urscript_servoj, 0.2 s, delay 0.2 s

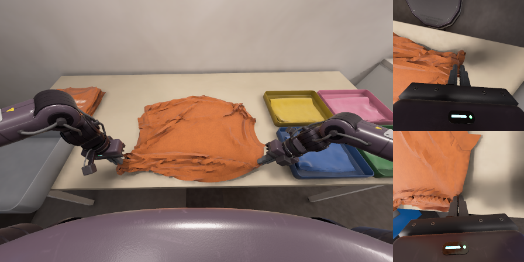R joints 98 85 -120 117 -56 14 -44, 358 -284 45, 0 47 -88, -25 -86 -45, 2. L joints 106 78 -115 130 -81 -3 -33, 340 295 99, 0 0 -100, -11 99 0, 5. Torso joints 707. Base. Head 0 55. Camera 124 -15 611, 57 1 -82, 0 -100 -1
servoj([1.7122, 1.4825, -2.1022, 2.0480, -0.9718, 0.2458, -0.7716]) # right
rq_move(250) # right
servoj([1.8541, 1.3700, -2.0007, 2.2632, -1.4060, -0.0458, -0.5842]) # left
rq_move(244) # left
set_torso([0.707])
set_base([0.000, 0.000, 0.0000])
set_head([-0.0003, 0.9607])

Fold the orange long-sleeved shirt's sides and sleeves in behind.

servoj([1.7059, 1.4781, -2.1081, 2.0431, -0.9608, 0.2431, -0.7759]) # right
rq_move(255) # right
servoj([2.1938, 1.2717, -2.1255, 2.3776, -1.4663, 0.1587, -0.2766]) # left
rq_move(239) # left
set_torso([0.710])
set_base([0.000, 0.000, 0.0004])
